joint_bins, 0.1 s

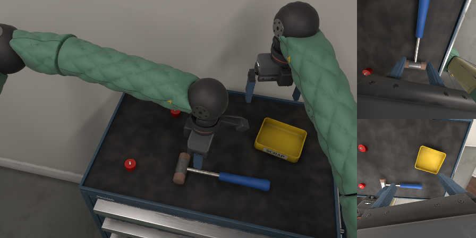R joints 89 54 -64 94 -89 115 -164, 795 -396 214, -1 0 -100, 42 -91 -1, 110. L joints 102 3 -91 95 -78 89 4, 638 -269 102, 0 0 -100, -100 -5 0, 54. Torso joints 616. Camera 177 -386 817, 59 23 -77, 36 -93 0

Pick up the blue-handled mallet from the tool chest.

128 128 128 128 128 128 128 255 128 127 128 128 128 128 132 116 128
